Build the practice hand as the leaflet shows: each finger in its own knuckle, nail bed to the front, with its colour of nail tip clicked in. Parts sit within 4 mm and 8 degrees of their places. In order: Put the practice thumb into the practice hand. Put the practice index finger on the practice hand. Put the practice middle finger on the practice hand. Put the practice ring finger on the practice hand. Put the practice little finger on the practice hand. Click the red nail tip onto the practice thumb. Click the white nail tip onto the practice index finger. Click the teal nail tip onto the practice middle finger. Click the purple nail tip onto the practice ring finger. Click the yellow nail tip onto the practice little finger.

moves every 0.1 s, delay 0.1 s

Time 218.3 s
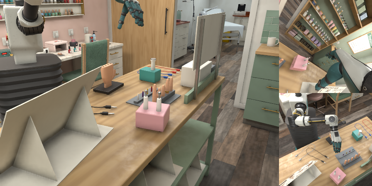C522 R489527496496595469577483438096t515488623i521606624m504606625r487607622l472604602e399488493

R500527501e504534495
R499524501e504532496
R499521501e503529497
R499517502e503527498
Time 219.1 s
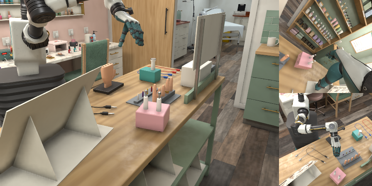C522 R490547497495595469577483438096t515488623i521606624m504606625r487607622l472604602e402511491

R499521501e504536496
R499521501e505537496
R498520501e505538495
R498519501e505539495
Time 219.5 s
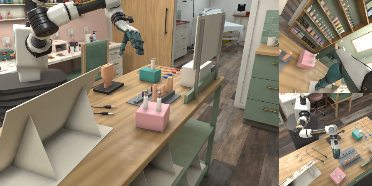C522 R490556497495595469577483438096t515488623i521606624m504606625r487607622l472604602e403525490

R498515500e504535497
R498508500500500499500e503526499
R498501500
hold
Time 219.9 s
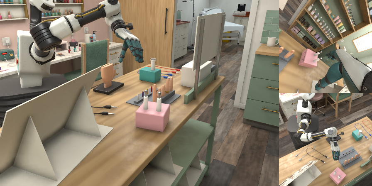C522 R489563496496595469577483439096t515488623i521606624m504606625r487607622l472604602e404538489

hold
hold
R499500501
Rt500501500i500499500m500499500r500499500l500499500
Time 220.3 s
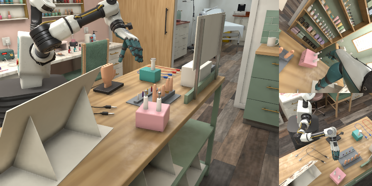C522 R489563496496595469577483439096t515488623i521606624m504606625r487607622l472604602e404538488

R503498503501498500500t500511501i500488501m500488500r500488500l500491505
R508497507503495500500i500487501l500492504
R516501513505492500500t500515501i500487500m500488500r500489500
R523508519507488499500t500513500i500488500m500488500r500488500l501490504
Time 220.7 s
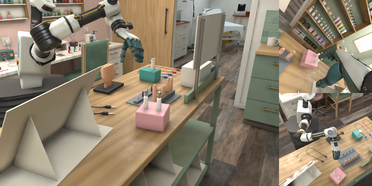C522 R491563497497595470579484441084t515497624i521595625m504597625r488597622l472598606e404537489

R531517523508486499500t500513500i500488500m500488500r500488500l500487502
R536523526509484500500t500512500i500487500m500488500r500488500l500487501
R538528526510484501500t500511500i500489500m500488500r500488500l500490500
R538532526510485501500t500508500i500495500m500495500r500495500l500497499
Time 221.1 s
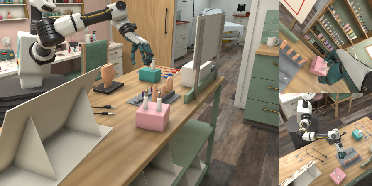C522 R503569506501598480589490455055t515512624i521580625m504583625r488583622l473582610e408533494

R535536523509486501500t500502500i500497500m500495500r500495500l500497500
R532539521508486501500t500502500m500497500r500497500
R526539518507488500500t500506499i500495499m500497499l500498500
R520537514506491500500t500501500i500499500m500499500
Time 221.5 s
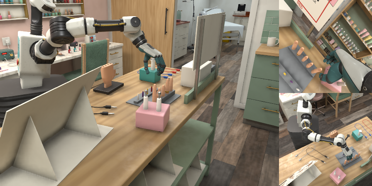C522 R518584516500600493596498473041t515519624i521574625m504575625r488575622l473577609e418533501

R513531510504494500500t501509498i500495499m500497499
R506525506503496500500t500498500i500502500m500500501
R501515503
R499507501i500503501
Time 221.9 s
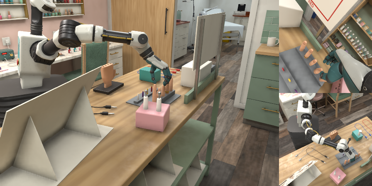C522 R525598521500600499598500482031t516525623i521570625m504572625r488574622l473576609e424536504

hold
hold
R498498501
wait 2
R497498500
hold
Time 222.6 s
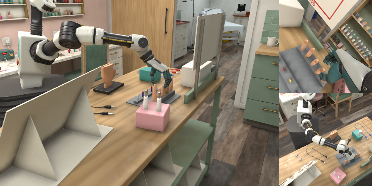C522 R525600521500600499599500483038t515520624i521573626m504573626r488574622l473576609e425537504

hold
R498499501
R496506499
R493514498
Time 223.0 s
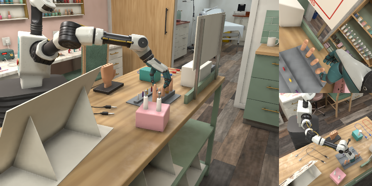C522 R525600521500600500599500483038t515520624i521573626m504573626r488574622l473576609e425538503

R494522497501500500500
R496524498
R497522499
R497515500
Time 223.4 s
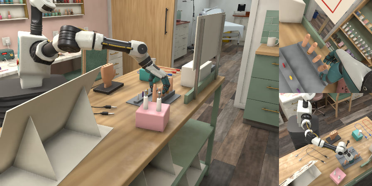C522 R523608520500600500599500483038t515520624i521573626m504573626r488574622l473576609e424542501

R497507500
R498501500
hold
hold
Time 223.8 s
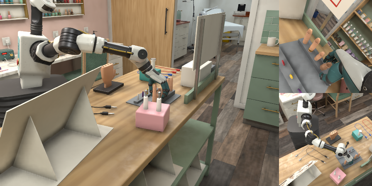C522 R523613520500600500599500483038t515520624i521573626m504573626r488574622l473576609e425543501

hold
Rt500504501i500494500m500494500r500495500l500495500
hold
Rt500505500i500494500m500494499r500495500l500495500
Rt500506500i500494500m500494500r500494500l500495500
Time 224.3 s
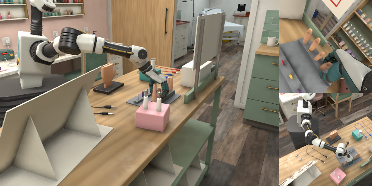C522 R523613520500600500599500483030t515524625i521568626m504568626r488570622l473571609e425543501

Rt500506500i500494500m500494500r500494500l500495500
Rt500505500i500494500m500495500r500494500l500495500
Rt500505500i500499500m500494500r500494500l500495500
Rt500505500m500500499r500494500l500495500
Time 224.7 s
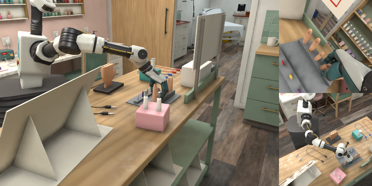C522 R523613520500600500599500483018t515530625i521562626m504562626r488563622l472566609e425543501

Rt500505499r500494500l500495500
Rt500508497i500492498m500496498r500495500l500494500
Rt501514495i499487496m500492498
Rt501514495
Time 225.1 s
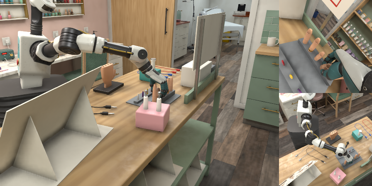C522 R523613520500600500599500483015t515533624i521562626m504562625r488556622l472559609e425543501

hold
hold
hold
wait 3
R497494501
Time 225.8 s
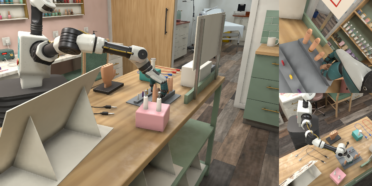C522 R523613520500600500599500483013t515533624i521562626m503561626r488555622l472557609e425543501

R498489500
R498483500t501515495
R497480500t501514496
R496476500
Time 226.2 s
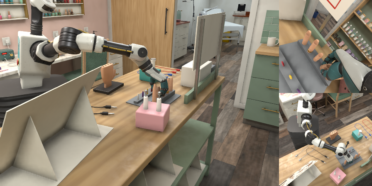C522 R523610520500600500599500483013t515533624i521562626m503561626r488555622l472557609e424542500

R496471501499500501500
R490466504498500502500
R479463509496500503500
R465466514495500503500
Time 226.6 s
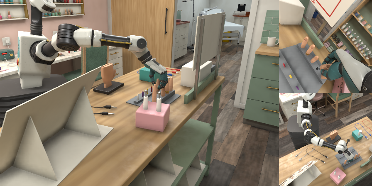C522 R522599520499600499599501483014t515533624i521561626m503561626r488555622l472557609e422539501

R455473518494501504500t501517494i500489496m501494497
R449483521493501505500t502519493i500488496m501493497
R449491522492501506500t502521492i499487495
R452496522493501506500m501492497
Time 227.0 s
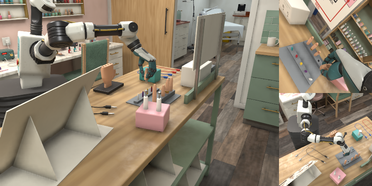C522 R505589526494599491598504482013t515533624i521561625m504561625r488555622l472557609e414536496

R458500519494501505500
R466501515495500504500
R473500511496500503500
R481498508
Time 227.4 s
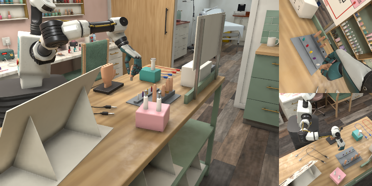C522 R488588534488598482598508480013t515534624i520562625m504561626r488555622l472557609e410535494

R490498505499501502500t501516494i500488496m500493497
Rt501513496i500489497
hold
Rm500494497
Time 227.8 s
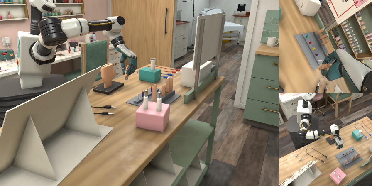C522 R484588535485597480597510479013t515533624i521561626m504561626r488555622l472557609e409533494

Ri499490497
hold
hold
hold
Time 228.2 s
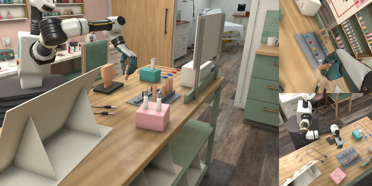C522 R484588535485597480597511479013t515532624i521561626m503561625r488555622l472557609e410533494

hold
B501504503
B503516512
R499497503 B506531524
B509545533
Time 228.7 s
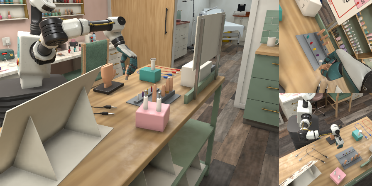C522 R484589538485597481598511481013t515532624i521561626m503561625r488555622l472557609e410532498

B511552538
B510551538
B508542532
B506528521
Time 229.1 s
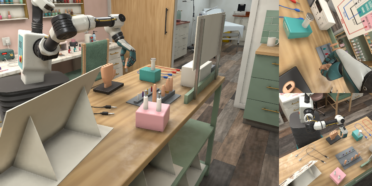C522 R481588576488597478599510491013t515532624i521561626m503561625r488555622l472557609e412531526

hold
hold
hold
hold
